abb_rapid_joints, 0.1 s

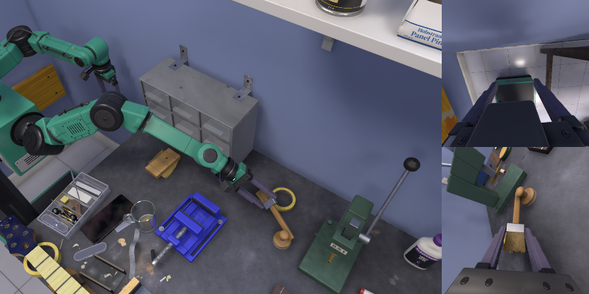R joints -45 141 -51 66 140 -7 -52, 340 -830 807, 20 -80 -56, -51 41 -76, 41. L joints 98 14 -88 97 98 -93 84, 435 -43 724, 0 0 -100, 0 -100 0, 80. Torso joints 481. Camera -156 -1008 1704, 51 35 -79, 58 -81 1
T_ROB_R: MoveAbsJ [-45.2,140.8,-50.6,66.2,140.2,-7.4,-51.7], vmax, fine, tool0;
T_ROB_R: g_MoveTo 40.8;
T_ROB_L: MoveAbsJ [97.5,13.9,-88.1,97.3,97.7,-92.7,83.7], vmax, fine, tool0;
T_ROB_L: g_MoveTo 80.0;
Set_torso [481.4];

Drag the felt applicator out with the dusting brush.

T_ROB_R: MoveAbsJ [-44.1,140.7,-50.5,66.6,139.8,-8.5,-52.4], vmax, fine, tool0;
T_ROB_R: g_MoveTo 31.0;
T_ROB_L: MoveAbsJ [97.6,13.9,-88.1,97.4,97.7,-92.7,83.7], vmax, fine, tool0;
